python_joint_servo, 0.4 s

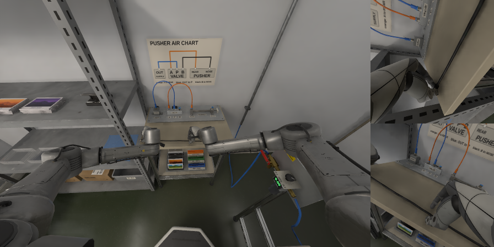R joints 64 37 -98 96 12 -43 111, 653 5 21, 3 29 -96, 98 18 9, 12, tips 15 30 134, 16 71 135, 7 47 80, -11 43 71. L joints 42 44 -74 98 6 -91 60, 641 312 16, -2 63 -78, -100 -3 0, 0, tips 17 -40 134, 18 -61 136, 7 -48 70, -11 -45 62. Torso joints 817. Base. Head 3 44. Camera 138 5 669, 71 4 -70, 5 -100 0
right.servo_j([1.111, 0.639, -1.708, 1.670, 0.201, -0.742, 1.931])
right.gripper.move(0.012)
right.move_thumb(0.015, 0.030, 0.134)
right.move_index(0.016, 0.071, 0.135)
right.move_middle(0.007, 0.047, 0.080)
right.move_ring(-0.011, 0.043, 0.071)
left.servo_j([0.738, 0.771, -1.284, 1.707, 0.107, -1.584, 1.055])
left.gripper.move(0.000)
left.move_thumb(0.017, -0.040, 0.134)
left.move_index(0.018, -0.061, 0.136)
left.move_middle(0.007, -0.048, 0.070)
left.move_ring(-0.011, -0.045, 0.062)
torso.move(0.817)
base.move(0.000, 0.000, 0.000)
head.move(0.054, 0.769)

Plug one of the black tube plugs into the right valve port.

right.servo_j([1.111, 0.640, -1.708, 1.671, 0.201, -0.742, 1.931])
right.move_index(0.016, 0.071, 0.136)
right.move_ring(-0.011, 0.043, 0.072)
left.servo_j([0.742, 0.764, -1.281, 1.719, 0.103, -1.604, 1.057])
left.move_thumb(0.019, -0.060, 0.126)
left.move_index(0.021, -0.040, 0.127)
left.move_middle(0.007, -0.049, 0.067)
left.move_ring(-0.011, -0.047, 0.060)
